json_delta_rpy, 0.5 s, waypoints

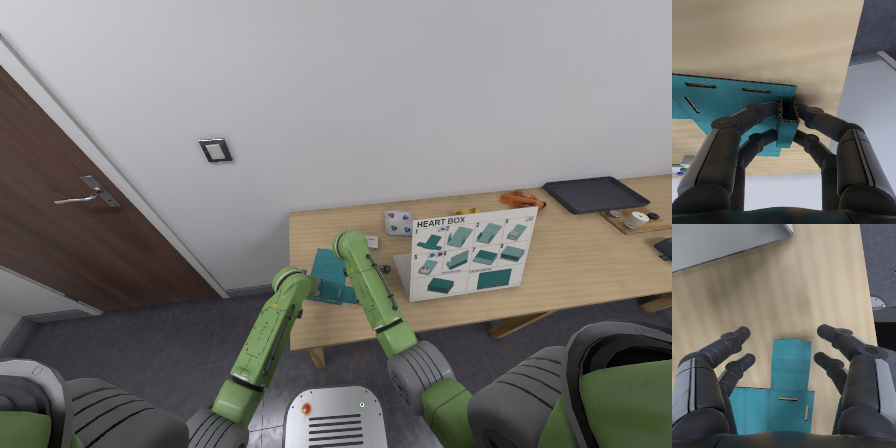R 434 -135 49, -5 -29 -96, -99 15 0, 74, tips 18 -45 147, 18 45 147, -18 45 147, -18 -44 147. L 466 74 25, 42 -6 -91, 15 99 0, 13, tips 18 17 145, 18 -12 145, -18 -14 146, -18 15 147. Base. Head -3 49. Camera 109 -4 772, 65 -4 -76, -6 -100 0

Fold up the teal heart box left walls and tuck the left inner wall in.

{"right": {"position": {"x": -10.3, "y": 1.3, "z": -20.4}, "rotation": {"roll": 0.0, "pitch": -0.1, "yaw": -4.3}, "thumb": {"thumb_x": 0.2, "thumb_y": 0.1, "thumb_z": -0.2}, "index": {"index_x": 0.0, "index_y": 0.5, "index_z": -0.2}, "middle": {"middle_x": 0.0, "middle_y": 0.3, "middle_z": 0.0}, "ring": {"ring_x": 0.0, "ring_y": -0.3, "ring_z": 0.0}}, "left": {"position": {"x": 0.1, "y": 0.1, "z": 0.3}, "rotation": {"roll": 0.1, "pitch": 0.1, "yaw": 0.0}, "grip": 0.00, "thumb": {"thumb_x": 0.0, "thumb_y": -10.5, "thumb_z": -4.0}, "index": {"index_x": 0.0, "index_y": 17.2, "index_z": -7.9}, "middle": {"middle_x": 0.0, "middle_y": 18.4, "middle_z": -7.5}, "ring": {"ring_x": 0.0, "ring_y": -20.7, "ring_z": -8.6}}}
